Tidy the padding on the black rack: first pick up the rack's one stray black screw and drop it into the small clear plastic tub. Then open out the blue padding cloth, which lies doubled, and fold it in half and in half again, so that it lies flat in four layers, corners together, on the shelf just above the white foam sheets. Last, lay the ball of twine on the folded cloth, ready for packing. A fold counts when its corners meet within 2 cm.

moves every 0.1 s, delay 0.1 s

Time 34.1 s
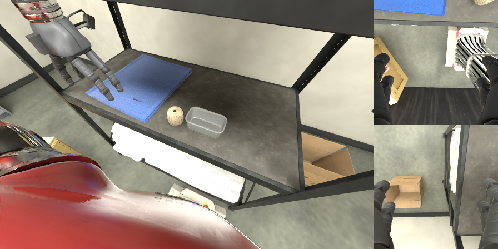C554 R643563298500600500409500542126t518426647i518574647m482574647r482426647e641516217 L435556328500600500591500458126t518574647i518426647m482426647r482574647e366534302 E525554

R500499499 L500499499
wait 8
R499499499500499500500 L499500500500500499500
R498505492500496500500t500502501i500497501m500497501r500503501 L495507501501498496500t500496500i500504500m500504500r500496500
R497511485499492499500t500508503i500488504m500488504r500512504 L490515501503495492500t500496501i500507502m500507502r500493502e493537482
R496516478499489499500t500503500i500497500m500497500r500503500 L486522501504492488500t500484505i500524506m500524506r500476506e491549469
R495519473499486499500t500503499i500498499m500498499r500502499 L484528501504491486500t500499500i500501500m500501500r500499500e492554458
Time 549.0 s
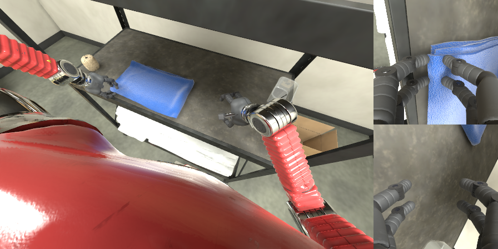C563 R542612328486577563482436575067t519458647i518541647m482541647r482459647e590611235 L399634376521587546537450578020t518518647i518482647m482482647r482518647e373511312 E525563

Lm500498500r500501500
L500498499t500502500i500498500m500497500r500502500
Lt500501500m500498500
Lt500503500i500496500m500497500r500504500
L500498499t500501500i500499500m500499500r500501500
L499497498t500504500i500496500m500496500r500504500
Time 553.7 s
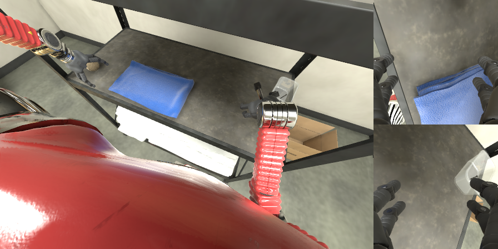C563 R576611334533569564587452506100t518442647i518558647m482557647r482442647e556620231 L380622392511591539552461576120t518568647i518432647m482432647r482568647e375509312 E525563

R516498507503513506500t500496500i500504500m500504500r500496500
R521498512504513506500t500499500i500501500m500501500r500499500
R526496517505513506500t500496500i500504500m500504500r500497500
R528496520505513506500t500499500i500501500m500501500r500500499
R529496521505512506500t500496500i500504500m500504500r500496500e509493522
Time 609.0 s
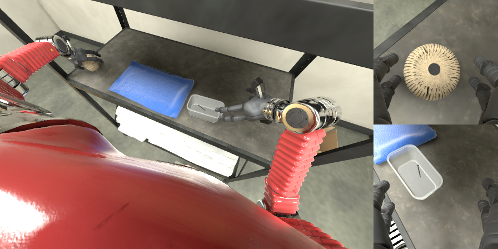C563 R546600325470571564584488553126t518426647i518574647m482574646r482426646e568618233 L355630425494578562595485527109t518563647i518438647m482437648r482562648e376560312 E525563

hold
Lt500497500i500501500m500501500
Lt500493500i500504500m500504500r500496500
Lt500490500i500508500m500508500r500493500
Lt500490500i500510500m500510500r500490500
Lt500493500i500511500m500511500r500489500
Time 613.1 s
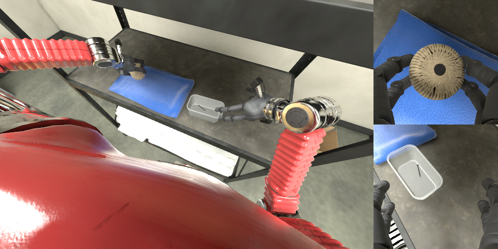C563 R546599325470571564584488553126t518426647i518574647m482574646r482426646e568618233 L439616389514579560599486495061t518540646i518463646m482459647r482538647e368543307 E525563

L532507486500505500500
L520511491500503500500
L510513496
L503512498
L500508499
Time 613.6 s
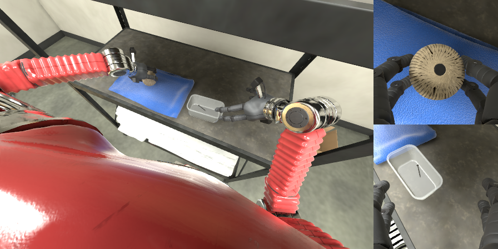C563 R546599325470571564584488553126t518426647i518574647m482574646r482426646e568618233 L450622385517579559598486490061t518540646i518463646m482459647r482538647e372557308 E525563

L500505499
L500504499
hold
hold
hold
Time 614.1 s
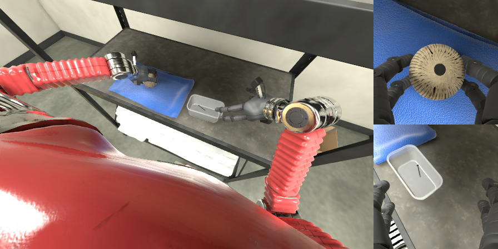C563 R546599325470571564584488553126t518426647i518574647m482574646r482426646e568618233 L449624385517578559598485490061t518540646i518463646m482459647r482538647e372558307 E525563

L500500500
L500501500
hold
L500499499
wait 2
L500500499t500487498i500523495m500521497r500476495
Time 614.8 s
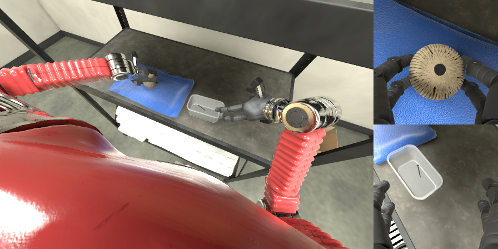C563 R546599325470571564584488553126t518426647i518574647m482574646r482426646e568618233 L450625385517578559598485490061t518540646i518463646m482459647r482538647e372558307 E525563

Lr500477495
L500500500t500496499i500508499m500507499r500492499
Lt500501500i500499500m500499500r500501500
Lt500501500i500499500m500498500
Lt500501500i500499500r500501500
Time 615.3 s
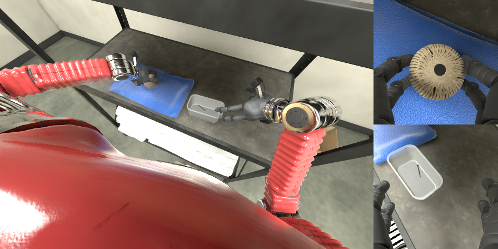C563 R546599325470571564584488553126t518426647i518574647m482574646r482426646e568618233 L450626385517578559598485490063t518541646i518462646m482458647r482540647e372559307 E525563

Lt500501500i500499500m500499500r500501500
Lt500504500i500497500m500497500r500503500
Lt500507500i500491500m500493500r500508500
Lt500509500i500488500m500490500r500510500
Lt500510500i500487500m500489500r500512500
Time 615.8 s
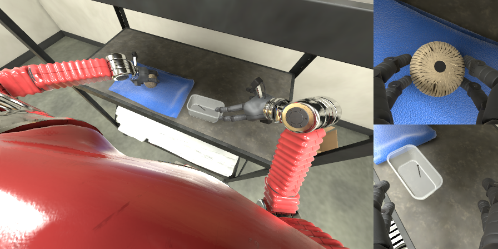C563 R546599325470571564584488553126t518426647i518574647m482574646r482426646e568618233 L450625385517578559598485490077t518547646i518454647m482452647r482546647e372559307 E525563

Lt500511500i500488500m500489500r500511500
Lt500511500i500489500m500488500r500512500
Lt500508500i500491500r500509500
Lm500496500
hold
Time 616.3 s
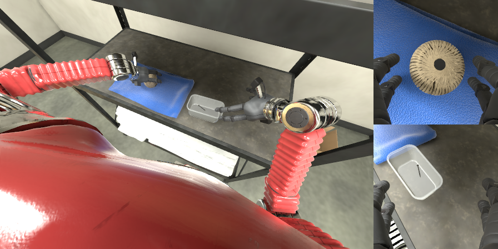C563 R546599325470571564584488553126t518426647i518574647m482574646r482426646e568618233 L450625385517578559598485490106t518561647i518439647m482438647r482561647e372559307 E525563

hold
hold
hold
L499497499t500501500i500499500m500499500r500502500
L498489495t500502500i500498500m500498500
L497480491i500499500m500499500
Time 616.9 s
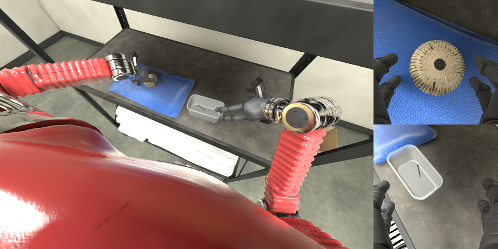C563 R546599325470571564584488553126t518426647i518574647m482574646r482426646e568618233 L449625385517579559598485490109t518562646i518438647m482437647r482563647e371557307 E525563

L497475490t500503500i500497500m500497500r500503500
L496474490t500501500i500498500m500499500r500501500
L491474490499499500500t500504500i500495500m500496500r500504500
L485476490499497499500t500501500i500499500m500499500r500501500
L473481491499495499500t500504500i500496500m500496500r500504500e497432497
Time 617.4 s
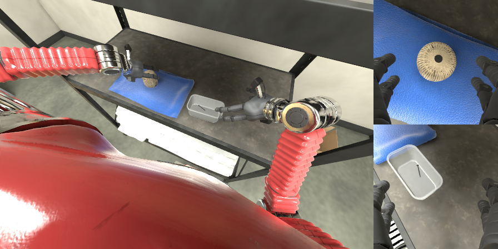C563 R546599325470571564584488553126t518426647i518574647m482574646r482426646e568618233 L446612380517579559599485492117t518567646i518433647m482434647r482566647e368536307 E525563

L463486492498493498500t500501500i500499500m500499500r500501500e501431492
L458488493498491497500t500504500i500496500m500496500r500504500e503439487
L457491493497490497500t500501500i500499500m500499500r500501500
L457494495497490498500t500504500i500497500m500496500r500504500
L457499496497490499500t500504500i500497500m500496500r500504500
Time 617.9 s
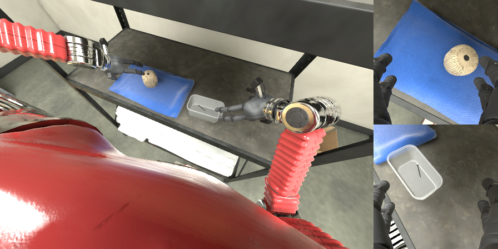C563 R546600325470571564584488553126t518426647i518574647m482574646r482426646e568618233 L425606376511580559598481507125t518570646i518430647m482430647r482570647e369506300 E525563

L458505497497491499500t500503500i500497500
L459511498497491499500m500499500r500501500
L459513499497490499500
L460514500497490499500
L466511500497492499500
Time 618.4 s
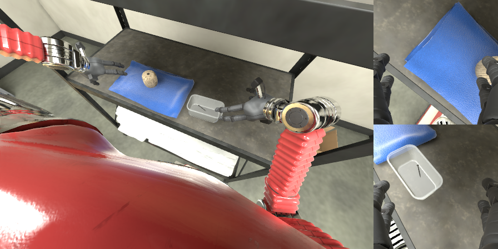C563 R546600325470571564584488553126t518426647i518574647m482574646r482426646e568618233 L403611375503583556594479526126t518574646i518426647m482426647r482574647e368502296 E525563

L475508499498494500500
L486504499e502498503
Le502498503
L500499500499499500500
hold
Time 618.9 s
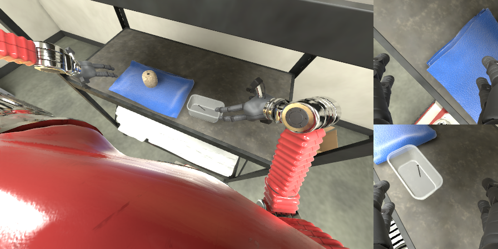C563 R546600325470571564584488553126t518426647i518574647m482574646r482426646e568618233 L394615375500584554592479533126t518574646i518426647m482426647r482574647e369501297 E525563

L500499499500500500500
hold
hold
L503499513502499499500
L506500527505498498500
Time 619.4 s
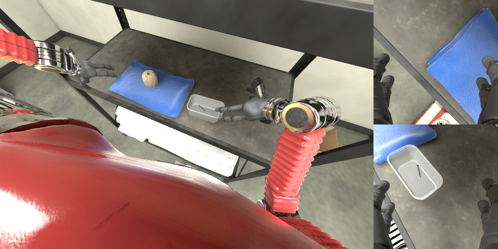C563 R546600325470571564584488553126t518426647i518574647m482574646r482426646e568618233 L394614376500584554592479533126t518574646i518426647m482426647r482574647e369503298 E525563

R500499500 L507502537506498497500
L508501542507498497500
L509501543508497497500
L510500544507497497500
L511500544506497498500
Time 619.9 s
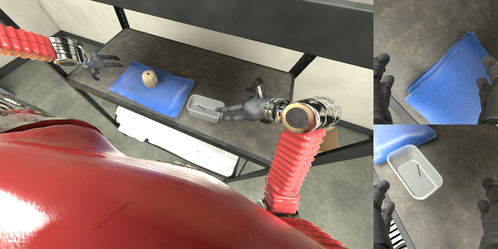C563 R546600325470571564584488553126t518426647i518574647m482574646r482426646e568618233 L399616397501578563589470535126t518574646i518426647m482426647r482574647e367521304 E525563

L511500544504498499500
L512500545503498499500
L512500544
L513501544501499500500
L514501545501499500500
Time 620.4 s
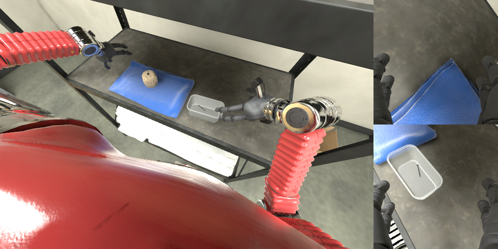C563 R546600325470571564584488553126t518426647i518574647m482574646r482426646e568618233 L405616421501575567587466536126t518574646i518426647m482426647r482574647e373552311 E525563

L514500544502498500500
L513499541
L510499534
L507499525501499500500
L504499514
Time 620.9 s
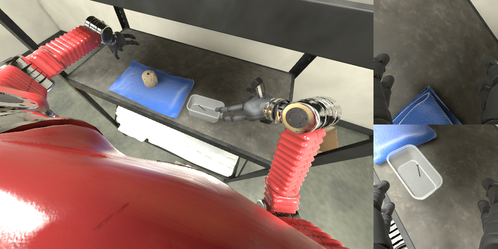C563 R546600325470571564584488553126t518426647i518574647m482574646r482426646e568618233 L411618441500574567586466537126t518574646i518426647m482426647r482574647e389566324 E525563

L501498504
hold
hold
hold
hold
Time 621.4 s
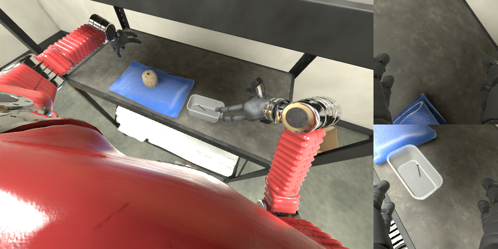C563 R546600325470571564584488553126t518426647i518574647m482574646r482426646e568618233 L412618444500574568586466538126t518574646i518426647m482426647r482574647e391567325 E525563

L492495489
L484492478501501500500
L477489469
L475488465501502499500
L473487463501502499500
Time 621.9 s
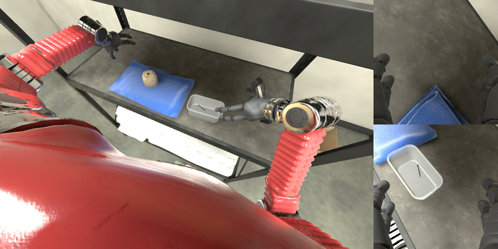C563 R546600325470571564584488553126t518426647i518574647m482574646r482426646e568618233 L403614432501572569586465536126t518574646i518426647m482426647r482574647e377557315 E525563

L474487463501502499500
L475487463501502500500
L475489463501502500500
L476490463501503500500e496435487
L476491461502503501500
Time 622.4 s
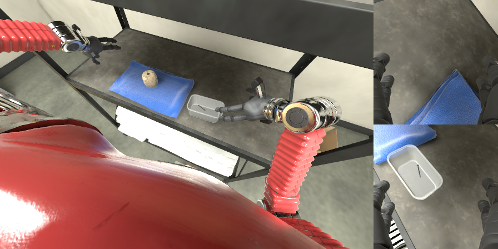C563 R546600325470571564584488553126t518426647i518574647m482574646r482426646e567618233 L390608413503570571588464531126t518574646i518426647m482426647r482574647e367523305 E525563

L474491460502503501500
L474492459502503501500
L475492460502503501500
L477493463502502502500
L480495469501502502500
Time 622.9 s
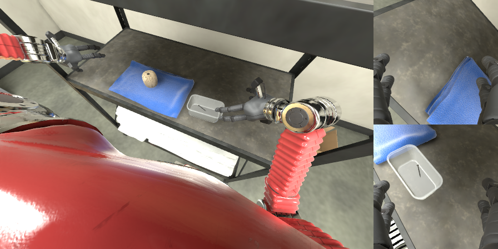C563 R546600325470571564584488553126t518426647i518574647m482574646r482426646e568618233 L377604392505567574590465525126t518574646i518426647m482426647r482574647e362512287 E525563

L486496477
L492498488500501500500
L498499497
hold
L500499500
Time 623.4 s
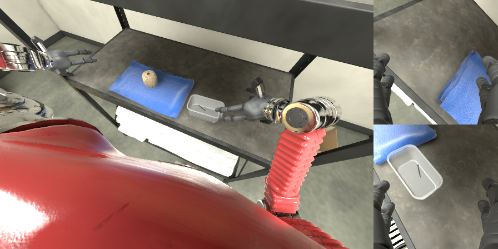C563 R546600325470571564584488553126t518426647i518574647m482574646r482426646e568618233 L373603386506567574591465524126t518574646i518426647m482426647r482574647e361511280 E525563

hold
hold
hold
hold
hold
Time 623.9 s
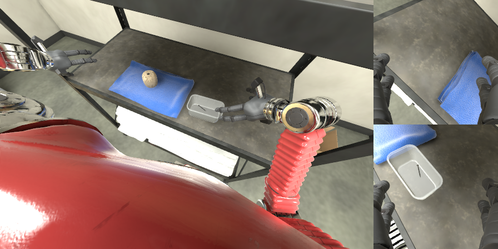C563 R546600325470571564584488553126t518426647i518574647m482574646r482426646e568618233 L373603386506567574591465524126t518574646i518426647m482426647r482574647e361511280 E525563

hold
hold
hold
hold
hold
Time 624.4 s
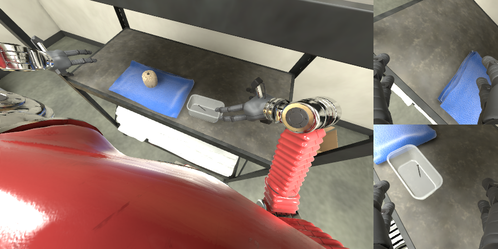C563 R546600325470571564584488553126t518426647i518574647m482574646r482426646e568618233 L373603386506567574591465524126t518574646i518426647m482426647r482574647e361511280 E525563

done
